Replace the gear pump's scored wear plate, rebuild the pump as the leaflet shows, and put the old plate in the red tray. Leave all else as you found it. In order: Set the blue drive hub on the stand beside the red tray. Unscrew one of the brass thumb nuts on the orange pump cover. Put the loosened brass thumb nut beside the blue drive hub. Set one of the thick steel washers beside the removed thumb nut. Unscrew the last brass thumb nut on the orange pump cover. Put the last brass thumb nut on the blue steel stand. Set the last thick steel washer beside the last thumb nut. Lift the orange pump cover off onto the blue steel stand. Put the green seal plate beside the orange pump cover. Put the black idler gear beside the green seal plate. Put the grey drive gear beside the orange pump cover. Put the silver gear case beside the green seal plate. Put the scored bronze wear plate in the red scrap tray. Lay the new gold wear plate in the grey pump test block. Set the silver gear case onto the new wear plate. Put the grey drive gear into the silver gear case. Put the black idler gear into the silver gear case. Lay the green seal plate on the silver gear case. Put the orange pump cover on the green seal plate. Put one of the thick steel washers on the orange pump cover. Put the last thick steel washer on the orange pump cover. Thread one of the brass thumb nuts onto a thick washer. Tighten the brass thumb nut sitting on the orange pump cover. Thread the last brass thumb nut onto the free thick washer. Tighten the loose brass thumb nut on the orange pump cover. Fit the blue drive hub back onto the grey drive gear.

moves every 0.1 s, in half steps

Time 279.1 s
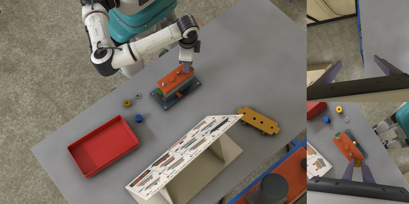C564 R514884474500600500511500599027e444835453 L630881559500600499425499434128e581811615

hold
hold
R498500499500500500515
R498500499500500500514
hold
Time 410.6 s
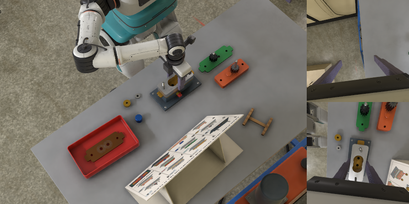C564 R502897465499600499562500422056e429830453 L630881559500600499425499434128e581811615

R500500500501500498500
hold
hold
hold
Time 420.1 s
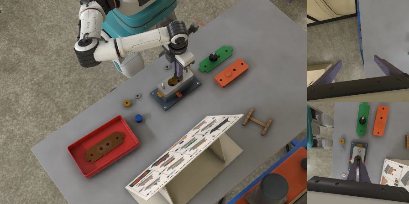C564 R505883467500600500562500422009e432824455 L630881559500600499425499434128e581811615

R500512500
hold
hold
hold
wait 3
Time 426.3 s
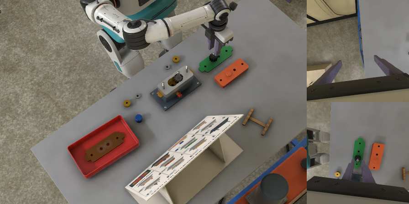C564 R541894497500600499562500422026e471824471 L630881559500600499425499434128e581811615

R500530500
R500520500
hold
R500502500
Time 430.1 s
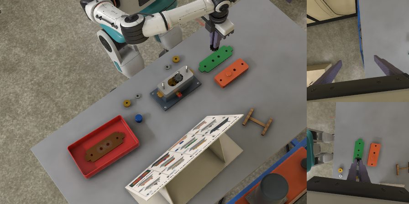C564 R541879497500600500562500422009e470818473 L630881559500600499425499434128e581811615

R496422492
R482432481
R467444471
R452464461
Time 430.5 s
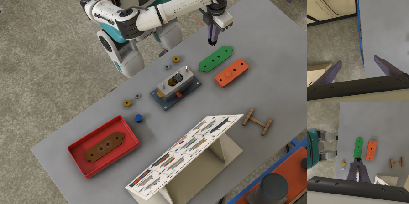C564 R537864493500600500562500422009e466812474 L630881559500600499425499434128e581811615

R443484455
R441496451
R442500450e440502467
R441500449
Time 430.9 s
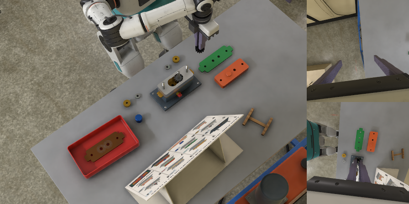C564 R524862482500600500562499422009e453812466 L630881559499600499425499434128e581811615

R438500449
R438500449
R439500450
R441500451
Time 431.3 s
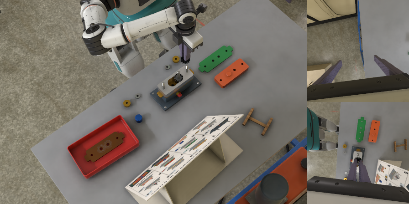C564 R510862471500600500562499422009e439815460 L630881559499600499425499434128e581811615

R442504454e442512486
R452520464
R467540473
R483558486
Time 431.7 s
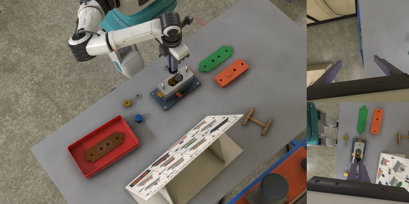C564 R500867463500600499562499422009e428820457 L630881559500600499425499434128e581811615

R495562497
R500556500
R500548500
R500538500e493510496
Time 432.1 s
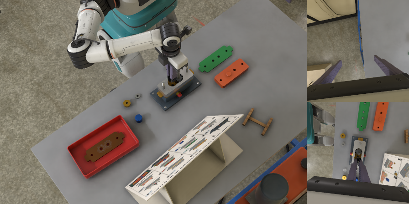C564 R499880462500600499562500422009e426825454 L630881559499600499425499434128e581811615

R499530502
R500520500500498500500
R500514500
hold
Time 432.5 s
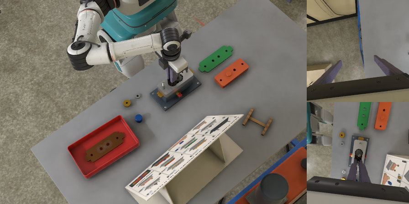C564 R499885462500600500563500422009e425827454 L630881559500600499425499434128e581811615

hold
hold
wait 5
R502500501
hold
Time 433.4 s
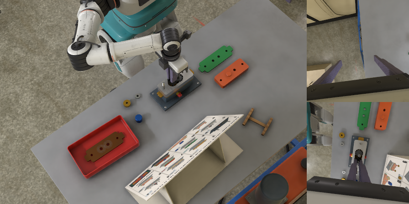C564 R499885462500600500563500422009e425827454 L630881559500600499425499434128e581811615

R502500501
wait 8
R500500500
hold
R500502500
R500504500
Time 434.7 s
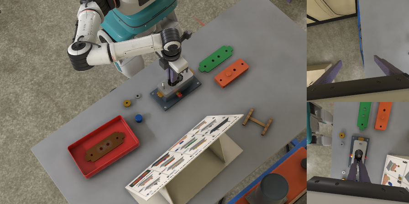C564 R499886462500600500563500422009e426827454 L630881559500600499425499434128e581811615

hold
R500502500
hold
hold
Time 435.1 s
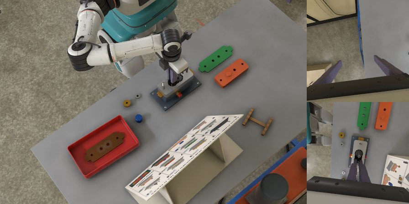C564 R499887462500600500563500422009e426827454 L630881559500600499425499434128e581811615

hold
R502500501
R502502501
R500504500
R500504500
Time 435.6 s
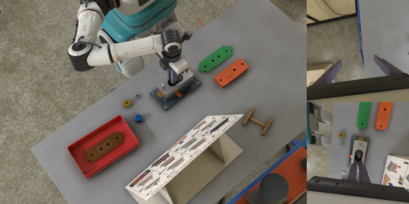C564 R499887462500600500563500422009e426827453 L630881559500600499425499434128e581811615

R500504500
R500504500
R500504500
hold
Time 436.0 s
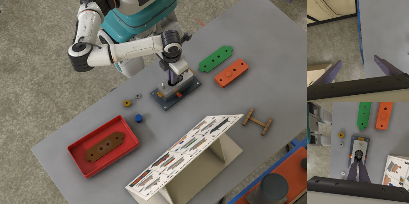C564 R499889462500600500563500422009e426828453 L630881559500600499425499434128e581811615

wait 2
R500500500
R500504500
R500508500
R499510502
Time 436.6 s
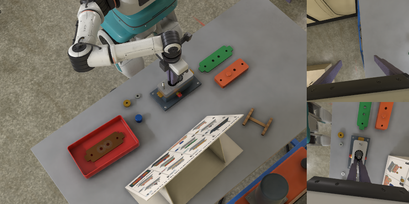C564 R499889462500600500563500422009e426828453 L630881559500600499425499434128e581811615

R501510503
R500508500
R502506501
R501506503
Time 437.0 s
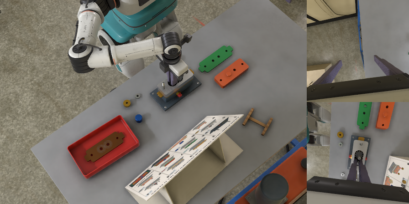C564 R499892463500600500563500422009e426829453 L630881559500600499425499434128e581811615

hold
hold
R502502501501500498521
hold
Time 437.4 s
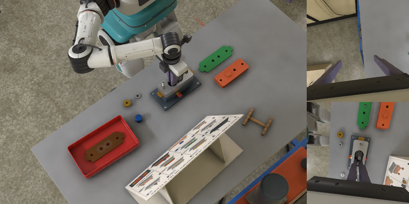C564 R499892463500600499563499422010e425829453 L630881559500600499425499434128e581811615

hold
hold
hold
hold
R499478502
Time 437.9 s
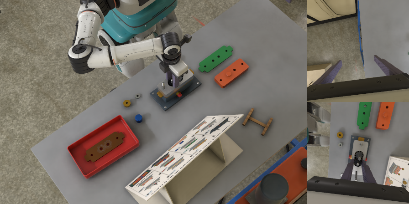C564 R499892463500600500563500422030e425830453 L630881559500600499425499434128e581811615

R499456502
R502438501
R505430503e513466513
R522438517
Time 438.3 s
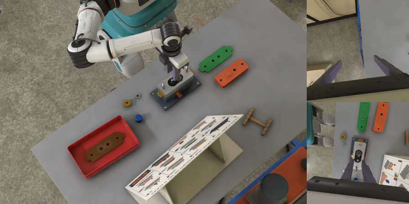C564 R500878464501600500563499422030e426824455 L630881559500600499425499434128e581811615

R541454532499500502540
R557474545499500502540
R564492552500500500540
R566502553500500500538
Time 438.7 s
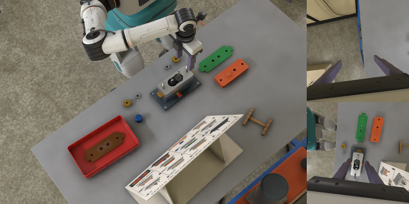C564 R513873474500600499563500422068e439819458 L630881559500600499425499434128e581811615

R566502556e569486526
R568500557501500498500
R569500555
R567502554
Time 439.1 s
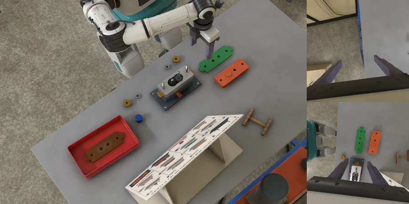C564 R528873486499600500563500422074e456817465 L630881559500600499425499434128e581811615

R566504556
R564514555
R561530550e558506539
R544554534
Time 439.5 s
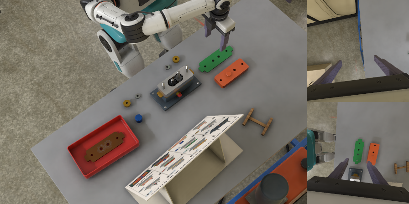C564 R542878498499600500563500422074e470818474 L630881559500600499425499434128e581811615

R526574519
R509584508
R499584502
R498574499
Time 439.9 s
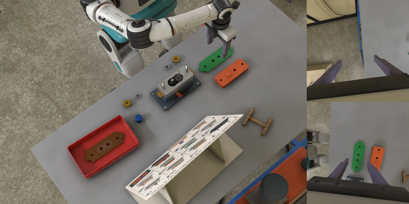C564 R544896499500600500563500422074e474825473 L630881559500600499425499434128e581811615

R500564500
R500552500
R500542500
R500530500
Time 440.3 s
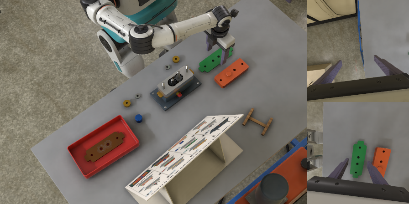C564 R544907499500600500563500422074e475831471 L630881559500600499425499434128e581811615

R500520500
R500510500
hold
hold
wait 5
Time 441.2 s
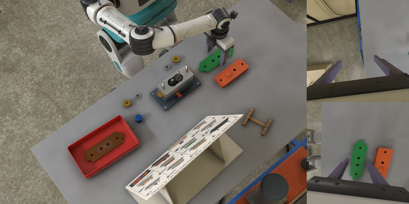C564 R544909500500600500563500422074e476832471 L630881559500600499425499434128e581811615

R498504499
R498510499
R498514499
R501512498
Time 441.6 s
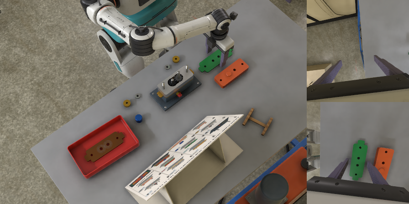C564 R544911499500600500563500422074e476833470 L630881559500600499425499434128e581811615

R500508500500502500500
R499506502
hold
hold
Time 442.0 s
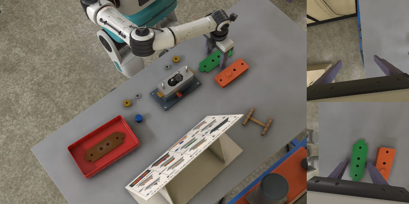C564 R544912499500600500562500422074e476833470 L630881559500600499425499434128e581811615

hold
R500500500500500500460
R500500500500500500460
R500500500500500500460
hold
R500500500500500500460
R500500500500500500460
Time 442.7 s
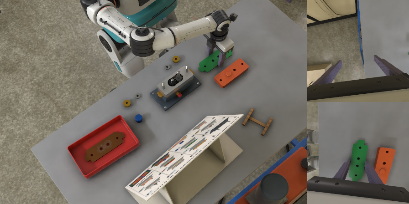C564 R544912499500600499562500422055e476833470 L630881559500600499425499434128e581811615

R500500500500500500490
R500500500500500500490
R500500500500500500490
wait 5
R500482500
R500462500
R501448498
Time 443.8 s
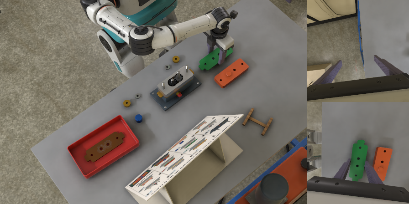C564 R544907499500600500562500422055e475831470 L630881559500600499425499434128e581811615

R499438497
R498430499e492464512
R500426500
R501424503
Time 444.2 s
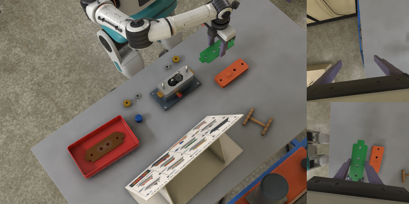C564 R544891499500600500562499422055e473824472 L630881559499600499425499434128e581811615

R500424500
R497426498
R489432491
R472446477
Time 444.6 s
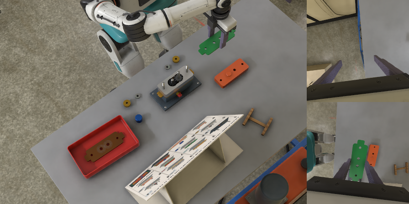C564 R542875498500600499562499422055e472818475 L630881559500600499425499434128e581811615

R457462464
R446480455
R443496452
R443502452e441498466
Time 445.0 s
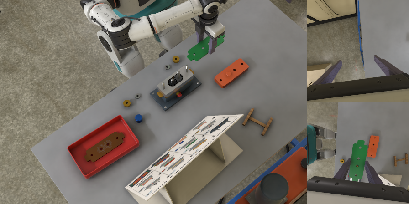C564 R530872488501600500562499422055e460816468 L630881559499600499425499434128e581811615

R442500454
R442498454
R441500451
R439500450
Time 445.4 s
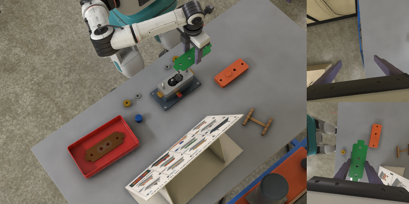C564 R517872477501600500562499422055e446817461 L630881559499600499425499434128e581811615

R441500451
R448500456
R453502459
R460508466e459508492
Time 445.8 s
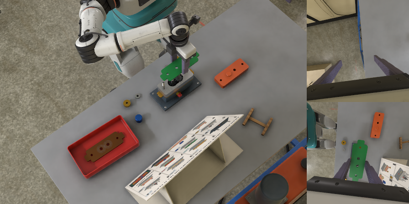C564 R505872467501600500562499422055e434820457 L630881559499600499425499434128e581811615

R469516475
R483524486
R494526494
R498520499
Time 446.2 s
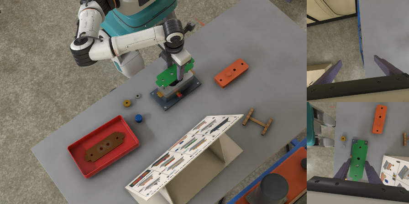C564 R502878465500600500562500422055e429823455 L630881559500600499425499434128e581811615

R500512500
R500506500
hold
hold
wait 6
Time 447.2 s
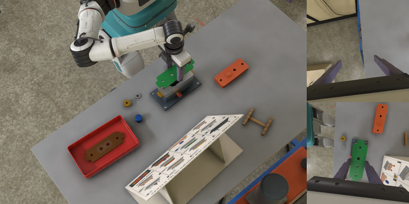C564 R502879465500600500562500422055e429824455 L630881559500600499425499434128e581811615

R500504500
R500506500
R500506500
R500506500
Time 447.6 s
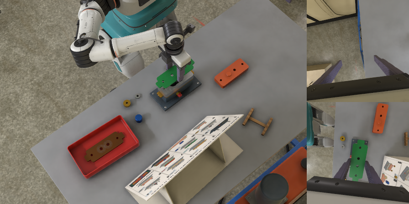C564 R502880465500600499562499422055e429824455 L630881559500600499425499434128e581811615

R501506498
R503506499
R500506500
R500506500
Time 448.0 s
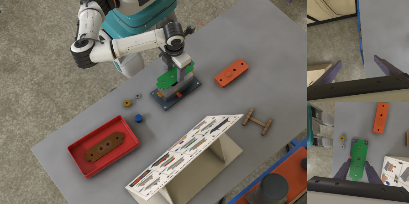C564 R502881465500600499562500422055e429825455 L630881559500600499425499434128e581811615

R500506500
R500506500
R500506500
R500504500
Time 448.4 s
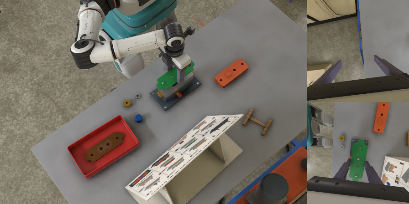C564 R502883465500600500562500422055e429825454 L630881559500600499425499434128e581811615

R500502500
hold
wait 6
R500506500
R500512500
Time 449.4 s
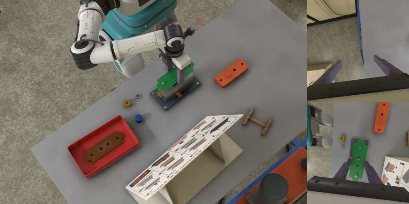C564 R502884465500600499562499422055e428826454 L630881559500600499425499434128e581811615

R500514500
R500514500
R500514500
R500512500
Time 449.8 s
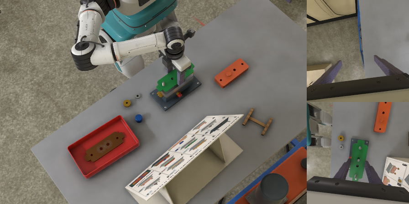C564 R502887465500600499562500422055e428827454 L630881559500600499425499434128e581811615

R500510500
R500508500
R500508500
R498508499
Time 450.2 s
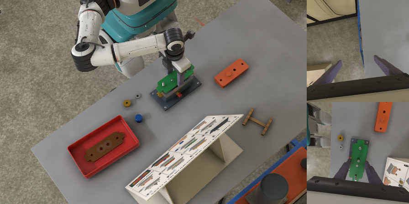C564 R502889465500600499562500422055e428828453 L630881559500600499425499434128e581811615

R497510501
R499510502
R500508500
R500508500
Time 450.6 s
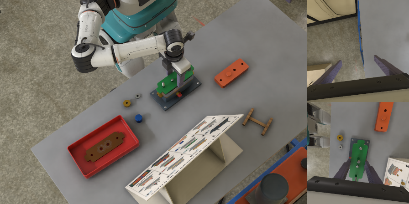C564 R502891465500600499562500422055e428829453 L630881559500600499425499434128e581811615

R500508500e500496500
R500506500
R500502500
R500502500
